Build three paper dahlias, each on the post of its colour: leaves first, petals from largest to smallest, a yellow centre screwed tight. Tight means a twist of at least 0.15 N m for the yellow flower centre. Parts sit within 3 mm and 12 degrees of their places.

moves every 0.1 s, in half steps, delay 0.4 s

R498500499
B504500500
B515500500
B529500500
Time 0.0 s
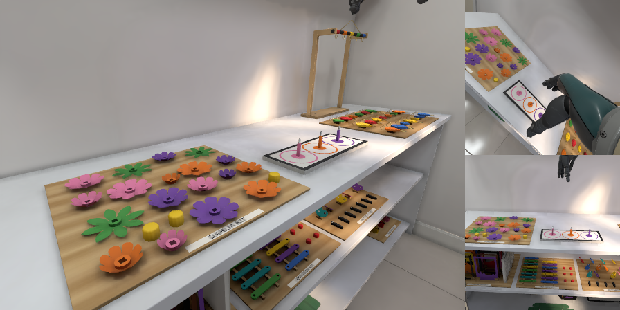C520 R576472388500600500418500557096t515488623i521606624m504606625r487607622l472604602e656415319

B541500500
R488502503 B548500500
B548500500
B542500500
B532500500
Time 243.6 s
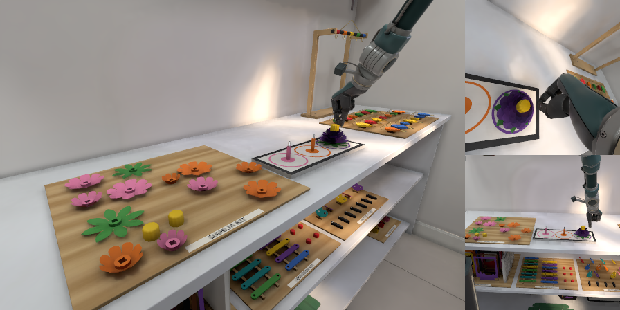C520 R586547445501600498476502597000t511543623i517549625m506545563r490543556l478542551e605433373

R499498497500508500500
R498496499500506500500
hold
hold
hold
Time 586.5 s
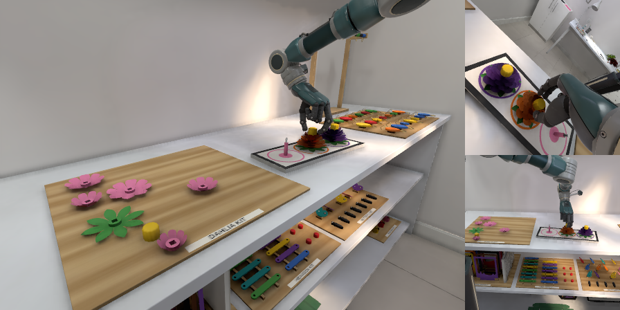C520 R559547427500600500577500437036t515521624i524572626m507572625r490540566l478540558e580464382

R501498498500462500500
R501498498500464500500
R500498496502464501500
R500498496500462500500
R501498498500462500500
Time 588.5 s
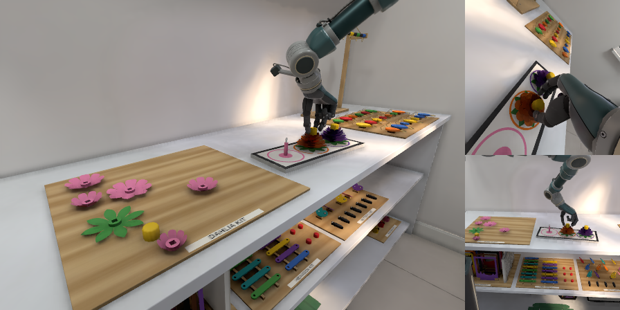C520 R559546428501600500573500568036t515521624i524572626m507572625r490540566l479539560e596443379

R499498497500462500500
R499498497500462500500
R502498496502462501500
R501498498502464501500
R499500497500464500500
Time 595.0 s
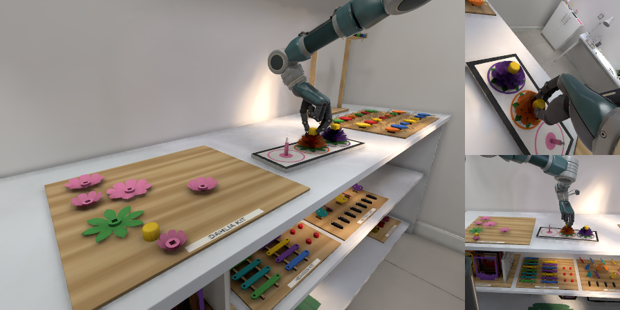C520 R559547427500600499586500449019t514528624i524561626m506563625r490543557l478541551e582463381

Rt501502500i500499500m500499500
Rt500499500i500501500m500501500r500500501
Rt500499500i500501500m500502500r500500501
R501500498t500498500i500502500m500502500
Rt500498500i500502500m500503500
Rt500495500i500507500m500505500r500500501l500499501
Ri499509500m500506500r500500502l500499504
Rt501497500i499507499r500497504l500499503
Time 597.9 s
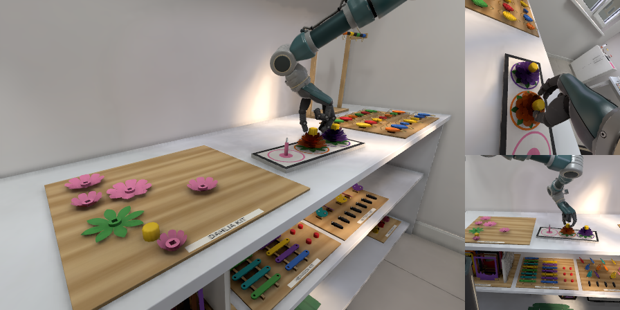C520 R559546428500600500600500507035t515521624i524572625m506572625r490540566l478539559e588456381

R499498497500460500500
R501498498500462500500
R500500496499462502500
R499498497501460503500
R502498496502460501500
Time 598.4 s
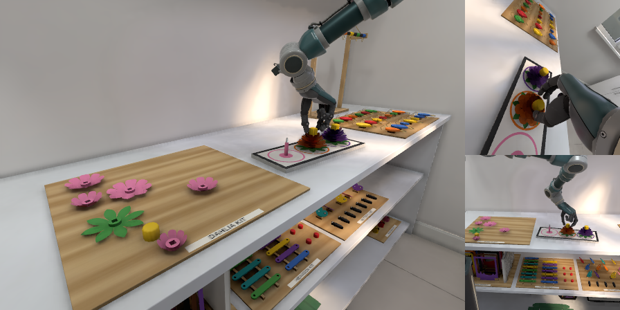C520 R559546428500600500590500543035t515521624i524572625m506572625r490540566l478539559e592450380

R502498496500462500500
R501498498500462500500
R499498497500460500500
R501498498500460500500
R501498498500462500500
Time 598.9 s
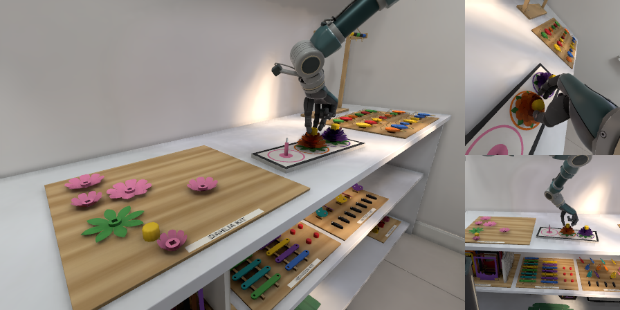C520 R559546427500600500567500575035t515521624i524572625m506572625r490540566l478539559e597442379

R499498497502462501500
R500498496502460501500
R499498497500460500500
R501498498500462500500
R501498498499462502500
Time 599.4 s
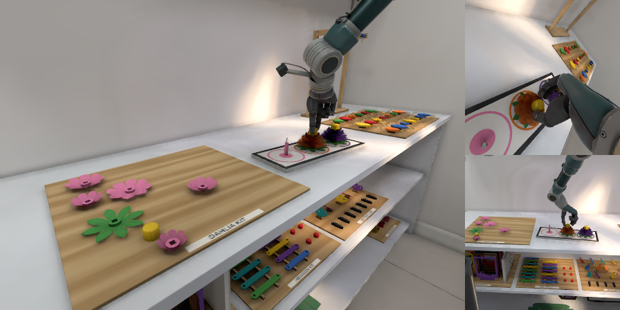C520 R559546428500600500535500594035t515521624i524572625m506572625r490540566l478539559e598435378

R501498498499460502500
R502500496500462500500
R500500496500472500500
R499498497500484500500
R501498498502492501500
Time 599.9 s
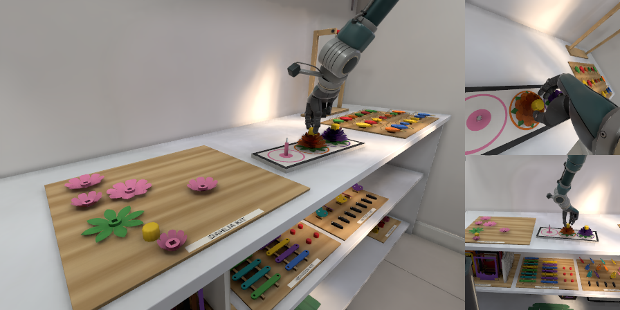C520 R559546428500600500503500600035t515521624i524572625m506572625r490540566l478539559e599430378

hold
hold
hold
R495500496t500503500i500498500m501497500
R494500495t500505500i500496500m501495500
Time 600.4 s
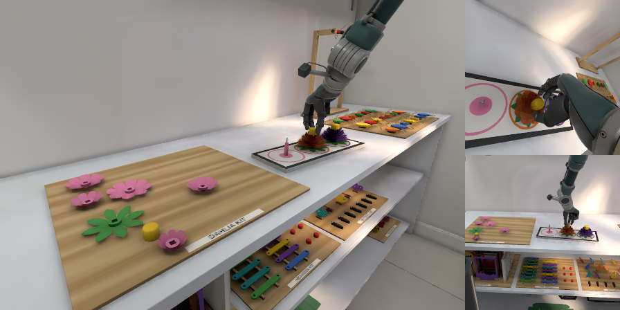C520 R559546427500600500484500599035t515521624i524572625m506572625r490540566l478539559e599428377

Rt500505500m500495500
Rt500505500i500496500m500495500
Rt500504500i500496500m500495500
Rt500499500i500496500m500495500
Rt500499500i500496500m500497500
Ri500496501m500500499
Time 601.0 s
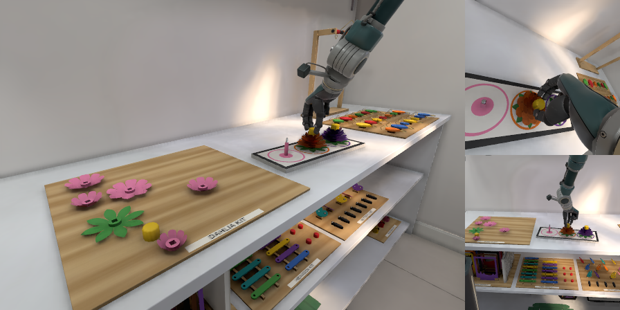C520 R558547427500600500484500599027t515526624i524568625m507567625r490540566l478539559e599428377

Ri500496500
Ri500495500
Rt500502500i500498500
Rt500507499i499497499m500497500r500500499l501500499
Rt500506499m500498500r500500497l501500497
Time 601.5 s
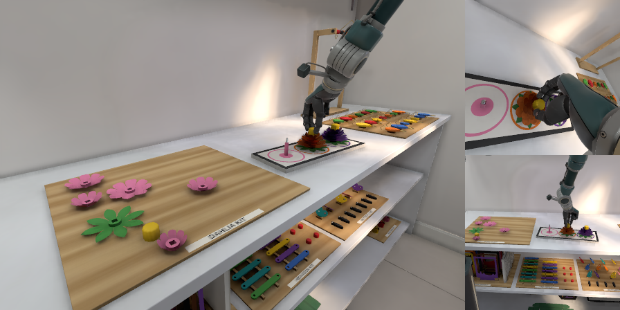C520 R558547427500600500484500599023t515526625i524562626m506564625r490540566l478539559e599428377

Rt500506499i499496499m500497500
Rt500506499m500497499r500500497
R502500496500506500500t500507499i499495499m500496499r500500497l500501498
R502500496500512500500t500507498
R501500498500522500500r500501498l500501498
R501500498500532500500t501507498i499495498m499496498r500501498l500501498
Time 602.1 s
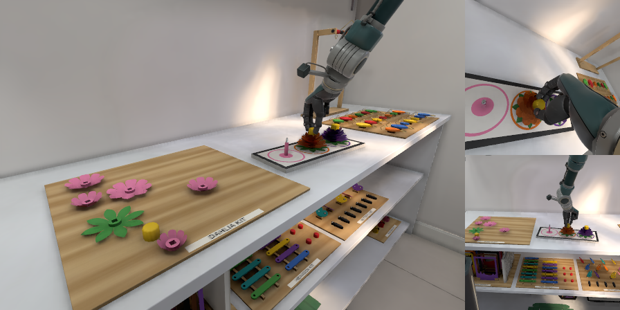C520 R558547427500600500484500599020t515527625i524561626m507563626r490540563l479539557e599428377

R502498496500536500500
R502498496500538500500r500501498
R502498496500538500500m500497499
R501498498500536500500
R501498498500536500500
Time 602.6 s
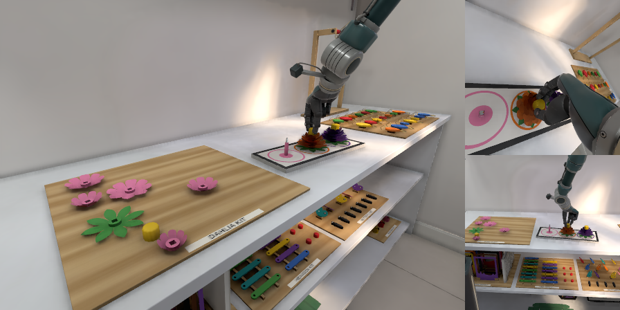C520 R559547427500600500506500600019t514527624i524560626m506563625r490541559l479541554e599431378

R502498496500538500500
R502500496501538498500
R501500498501536498500
R501498498500536500500
R501498498500538500500
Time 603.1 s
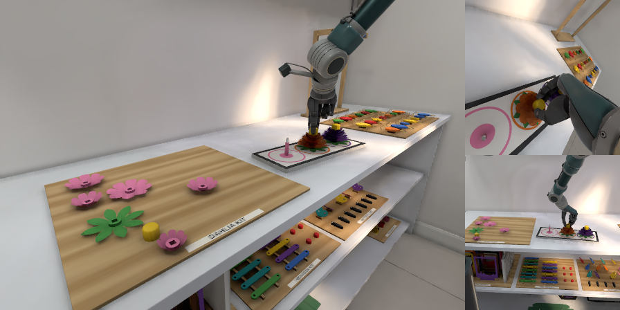C520 R559547427499600500540500592019t514528624i524560625m506563625r490542558l479541553e598436378

R501500498500538500500
R501500498500536500500
R500498496500536500500
R499498497500536500500
R501500498500536500500e484522506
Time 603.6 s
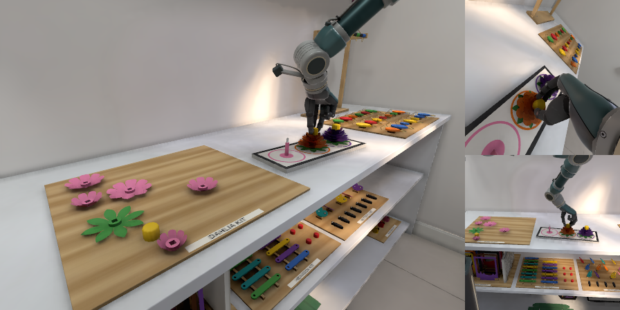C520 R559547427500600500569500572019t514528624i524560625m506563625r490542558l479541553e596443379

R502498496500538500500
R501498498500538500500t503507499i500497499
R501500498500536500500
R501498498500536500500
R499498497500538500500t503508498i499496499m500496498
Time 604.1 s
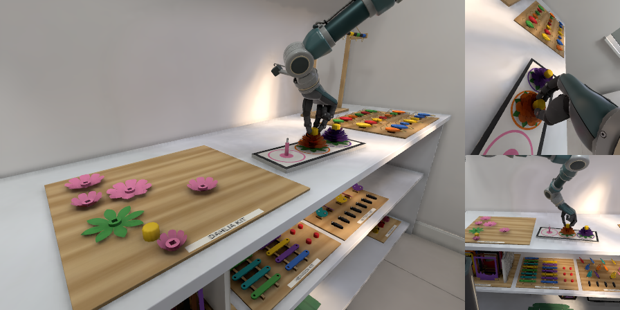C520 R559547427500600500589500545019t514528624i524560625m506563625r490542558l479541553e593449380

R499500497500538500500t502507499l500500499
R501500498500536500500i499496499
R501500498500536500500m500496499
R501498498500536500500t502508498
R499500497501538498500
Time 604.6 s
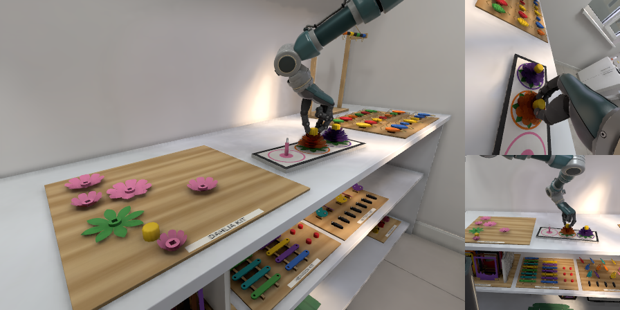C520 R559547427500600500599500512019t515528624i524560625m506563625r490542558l479541553e589454381

R501500498501538498500t503509498i499495499m500495498r499501499
R502500496500536500500t503508498
R502500496500536500500t503509498r500501498l500501499
R499500497500538500500t502509498
R499500497500536500500t502508498
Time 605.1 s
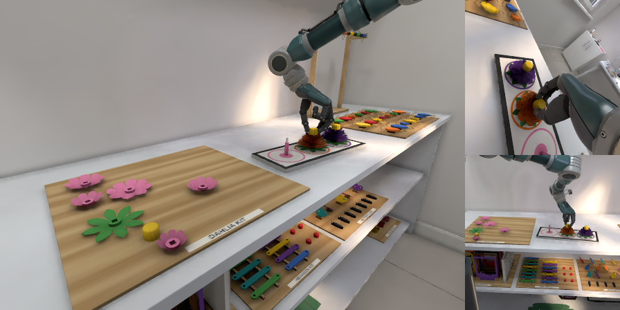C520 R559547427500600500598500481019t515528624i524560625m506563625r490542558l478541553e586458381

R501500498502526501500t502509498
R501500498502516501500
R501500498500508500500
hold
hold
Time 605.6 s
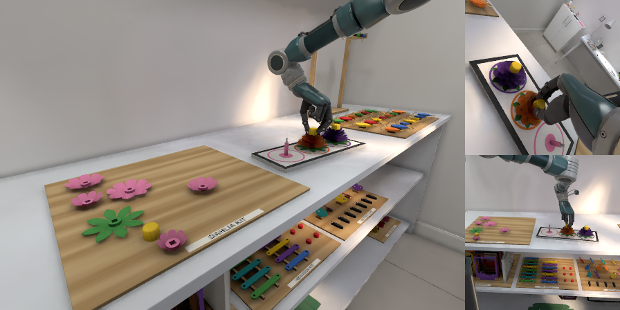C520 R559547427500600500587500450019t515528624i524560626m506563625r490543556l478542551e582462382

Rt502507499i499496499m500496499
Rt501502500i500499500m500499500
Rt500499500i500501500m500501500
Rt500499500i500501500m500501500
Rt500498500i500502500m500502500
Rt500497500i500502500m500502500
Rt500495500i500507500m500506500r500499501l500499501
Rt500495500i500510500m500507500r500499504
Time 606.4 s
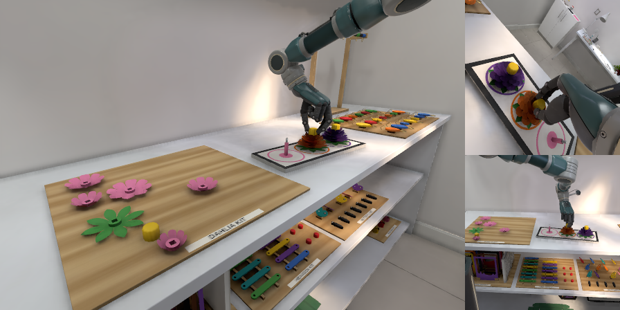C520 R559547427500600500584500446022t515527625i524562626m506564625r490543556l478542551e581463382

Rt500498500m500505500l500499503
Rr500499507l501498506
Ri500501499
Rr500499505l500500503
Rl500500502
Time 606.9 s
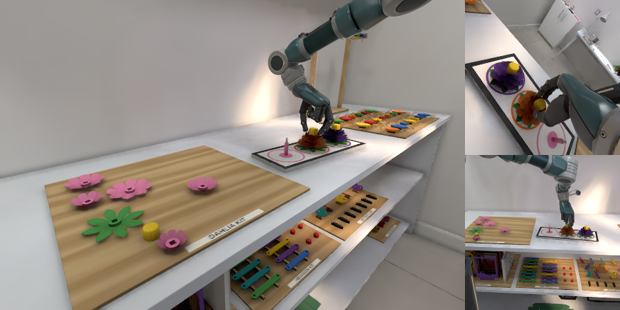C520 R559547427500600500584500446034t515522625i524570626m506571625r490542559l478541552e581463382

hold
hold
R502498496500494500500
R502496496500488500500
R502496496502476501500
R501496498502466501500
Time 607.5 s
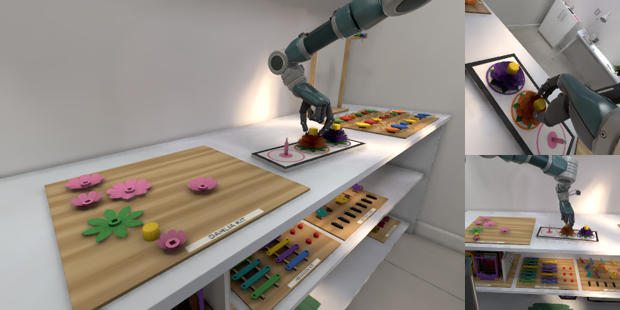C520 R559547427500600500584500446035t515522625i524572625m506572625r490540566l478539559e581463382

R500496496500462500500
R499496497500460500500
R501498498500460500500
R502498496500462500500
R502498496500462500500
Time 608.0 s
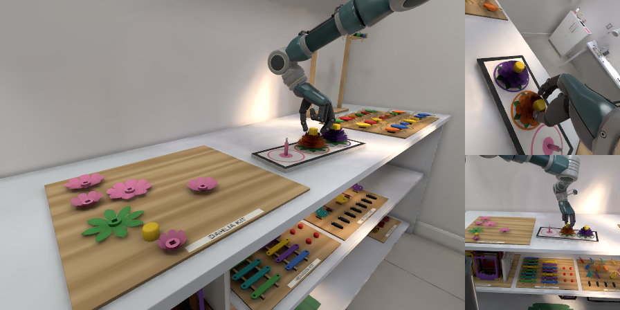C520 R559547427500600500594500467035t515522625i524572625m506572625r490540566l478539559e584460381

R499498497500460500500
R501498498500460500500
R501498498500460500500
R501498498502462501500
R499498497502462501500
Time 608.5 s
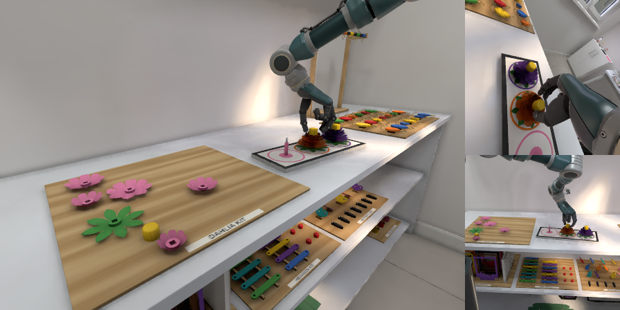C520 R560546427500600500600500503035t515522625i524572625m506572625r490540566l478539559e588456381

R499498497500460500500
R502498496500460500500
R501498498500462500500
R501498498500462500500
R499498497500460500500
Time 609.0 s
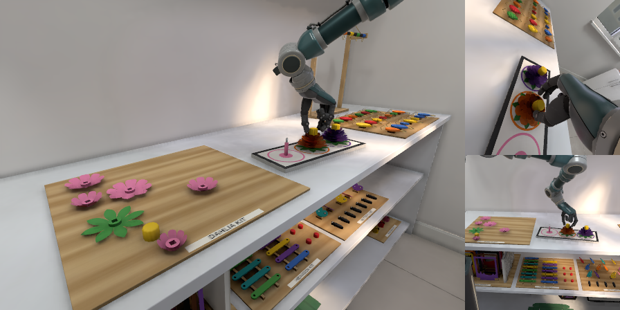C520 R559546427500600500592500539035t515522625i524572625m506572625r490540566l478539559e593450380

R499498497502460501500
R500498496502462501500
R502498496500462500500
R501498498500462500500
R501498498499460502500
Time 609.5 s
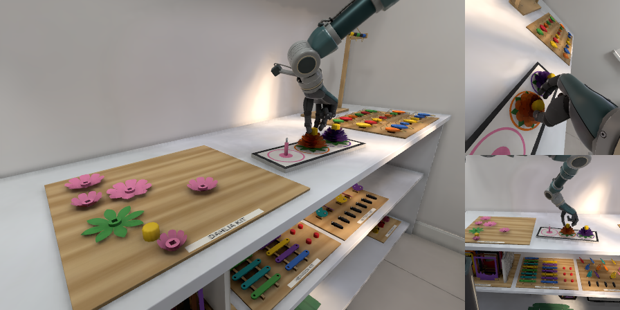C520 R559546428500600500572500570035t515522625i524572625m506572625r490540566l478539559e596443379

R502498496499460502500
R501498498500462500500
R499498497502462501500
R499500497500460500500
R501498498500460500500
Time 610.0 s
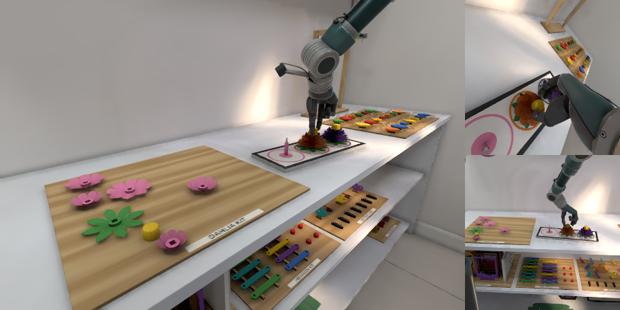C520 R559546427500600499542500591035t515522625i524572625m506572625r490540566l478539559e598436378

R501500498500462500500
R501500498502462501500
R499500497501462503500
R502498496500472500500
R501498498500484500500
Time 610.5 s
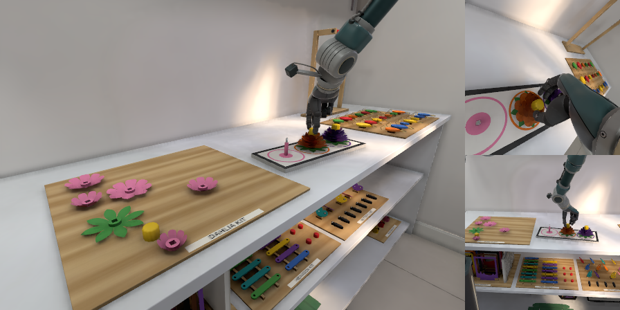C520 R559547428501600500507500600035t515522625i524572625m506572625r490540566l478539559e599431378

R499498497500492500500
hold
hold
R498500495t500504500i500498500m500497500
R496500494t500506500i500496500m500495500
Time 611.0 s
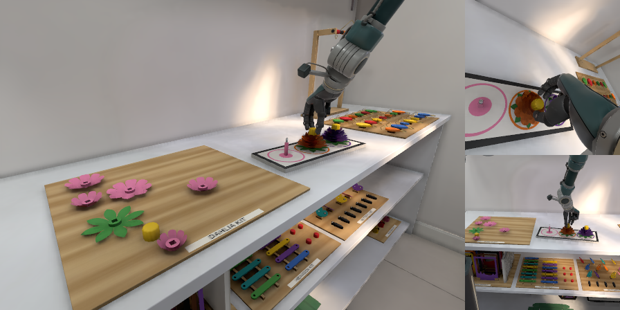C520 R559547428500600500484500599035t515522625i524572625m506572625r490540566l478539559e600428377

Rt500506500m500495500
R497498497t500506500i500496500m500495500
R499498497t500501500i500496500m500495500
Ri500496500m500495500
Ri500496500m500495500
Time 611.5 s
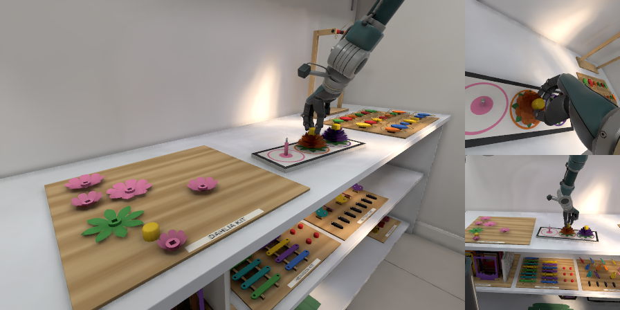C520 R559547427500600500484500599027t515526625i524569625m506567625r490540566l478539559e600429377

Ri500496500m500500499
Ri500496500m500501499
Ri499495500
Rt501505499i499499500m500498500
Rt501510498i499498499m500495499r500500498l501500499
Ri499497499r500500497l501500497
hold
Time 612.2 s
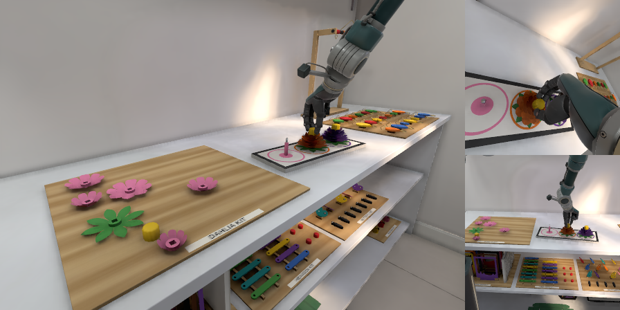C520 R559547427500600500484500599022t514526625i524562626m506564625r490540566l478539559e600428377

Rt501507498r500500497
R501498498500504500500r500500497l500500498
R501500498500512500500l500500498
R501500498500524500500
R501498498502532501500r500501498l500501499
R501498498500536500500
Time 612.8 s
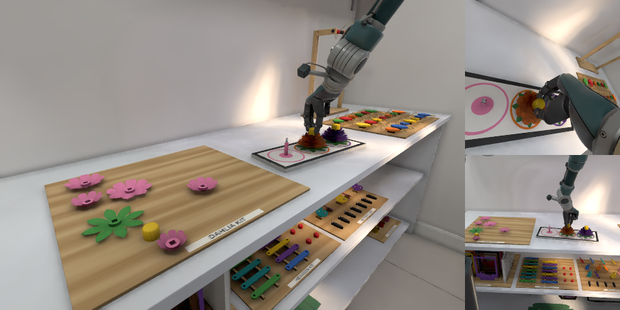C520 R559547427500600500485500599020t515528625i524562626m507563625r490540562l479539556e600428377

R501498498500536500500
R501498498500536500500
R502498496500538500500
R502498496500538500500
R499498497500538500500
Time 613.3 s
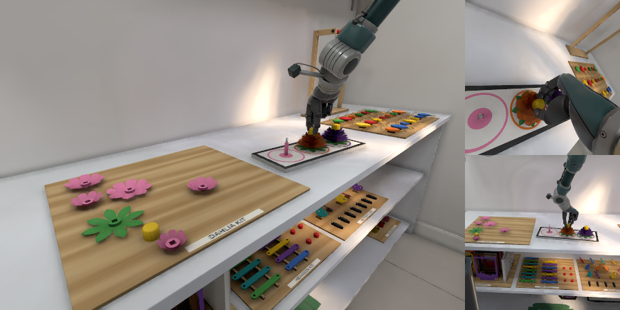C520 R559547427500600500510500599020t514528624i524562626m507562625r490541559l479540554e599431378

R499498497501536498500
R502498496501536498500
R502498496500536500500
R501498498500538500500
R501498498500538500500
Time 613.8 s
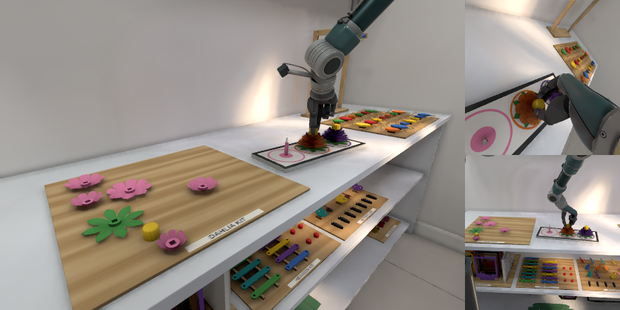C520 R559547427500600500544500590020t514528624i524562626m507563625r490541559l479540554e598436378

R501498498500536500500
R501498498500536500500
R501498498500538500500
R502498496500538500500
R501498498500536500500e482520505
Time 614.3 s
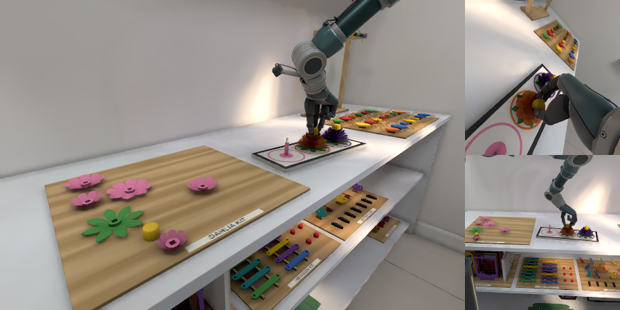C520 R559547427500600500574500568020t514528624i524562626m507563625r490541559l479540554e596444379

R501500498500536500500
R501498498500536500500
R500498496500536500500
R499498497500538500500
R499500497500538500500
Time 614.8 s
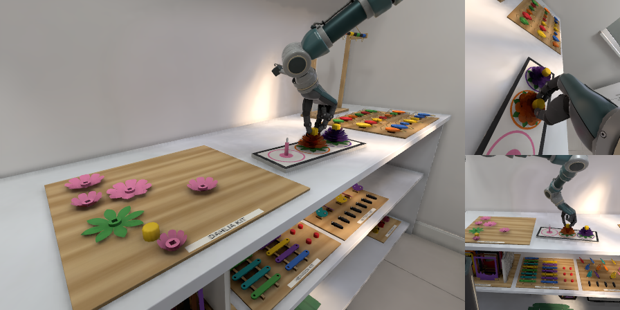C520 R559547427500600500591500542020t514528624i523562626m507562625r490541559l479540554e593449380

R502498496500536500500
R502498496500536500500
R501498498500538500500
R501498498500538500500
R502498496500536500500
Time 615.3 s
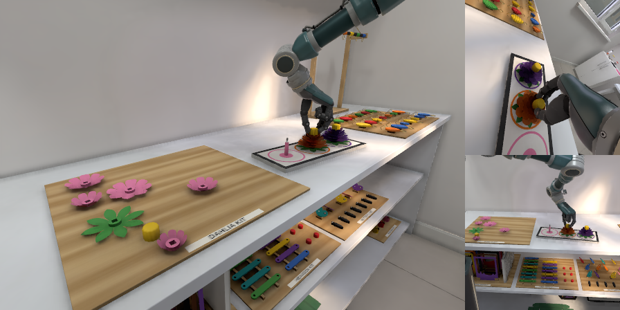C520 R559547427500600500600500509020t514528624i524562626m507563625r490541559l479540554e589454381

R502498496500536500500
R501498498500538500500
R501498498500538500500
R502498496500534500500
R502500496501526498500
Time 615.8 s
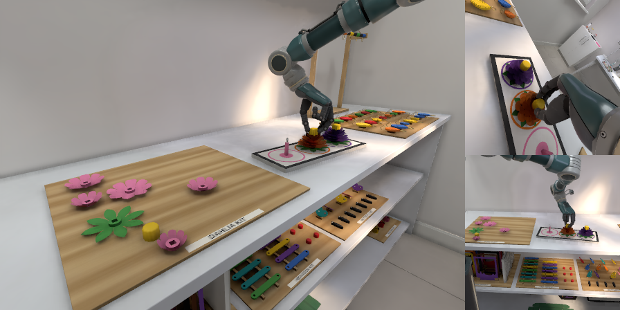C520 R560547427500600500596500471020t514528624i524562626m507563625r490541559l479540554e585460381

R502498496501516498500
R501498498502508501500
hold
hold
hold
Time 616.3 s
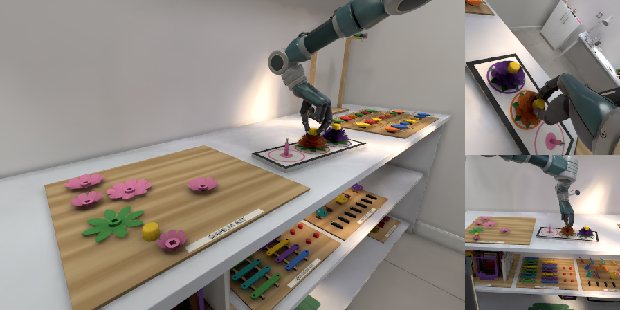C520 R560547427501600500585499447020t514528624i524562626m507563625r490541559l479540554e581463381

Rt501504499i500499499m500498499
Rt500499500i500499500m500499500
R502498496500500500500i500501500m500501500
Rt500498500i500502500m500502500
Rt500498500i500503500m500503500
Rt500497500i500504500m500503500
Rt501495500i500508500m500507500r500500502l500500502
Rt501497500
hold
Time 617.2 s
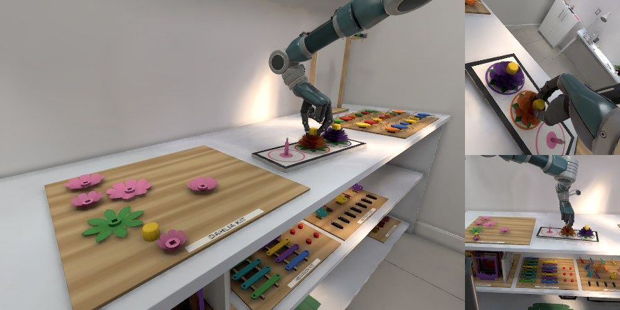C520 R560547427500600500584500446023t513525624i524563625m507564625r490541559l479540554e582463381

Rt501500500r500500502l500500502
hold
Rr499500502l500500502
R499498497500498500500r499500502l500500502
R499498497500492500500
R500498496500482500500r500500502
R502496496500470500500l500499501
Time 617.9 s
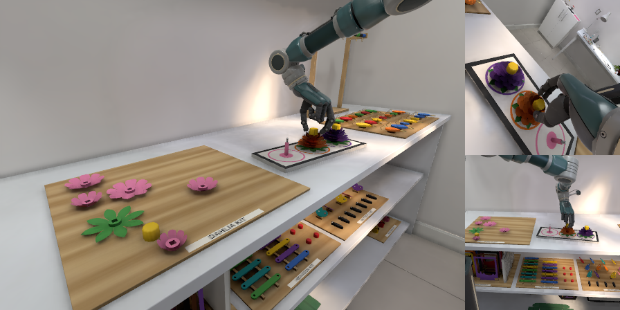C520 R560547427500600500584500446035t515521624i524572625m507572625r490541563l478540557e582463381

R502496496500462500500
R501496498500460500500r500499501
R501498498500462500500l501500500
R501498498502462501500l501500500
R500498496502460501500
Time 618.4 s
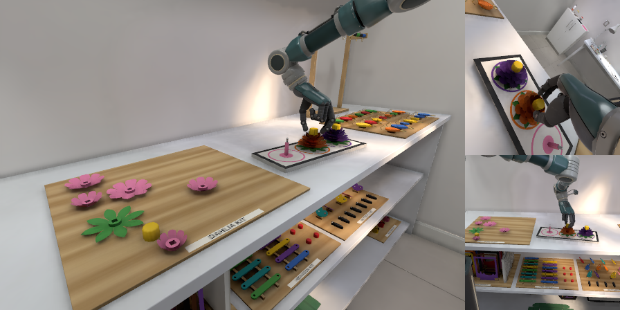C520 R560547427500600500593500464035t515521624i524572625m507572625r490541565l478540559e584461381

R502496496500460500500
R501498498500460500500
R501498498500462500500
R499498497500462500500
R499498497500462500500
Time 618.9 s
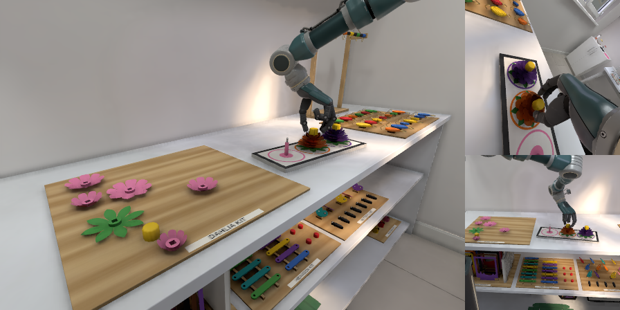C520 R560546427500600500600500500035t515521624i524572625m507572625r490540566l479539559e588456381

R502500496500460500500
R501498498502460501500
R501498498502460501500
R501498498500462500500
R501498498500462500500
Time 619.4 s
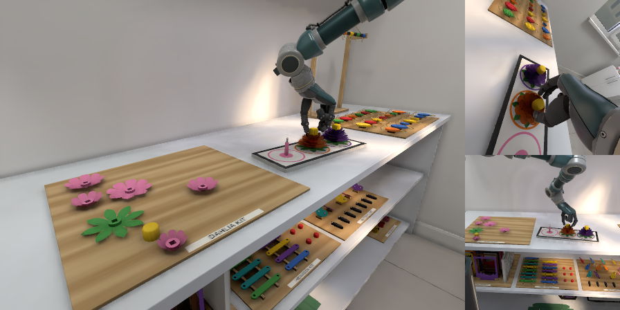C520 R560546427500600500593500536035t515521624i524572625m507572625r490540566l479539559e592451380

R499498497500460500500
R499498497500460500500
R500498496500462500500
R501498498502462501500
R502498496502460501500
